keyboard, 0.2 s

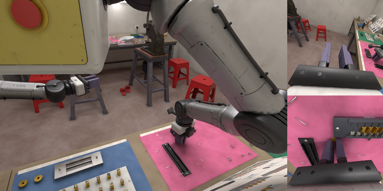R 184 535 526, 0 100 0, 81 0 59, 10. L -219 333 691, 77 0 64, 64 0 -77, 24. Base. Camera 554, 2 51 86, 100 -3 0

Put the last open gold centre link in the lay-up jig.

R> x1
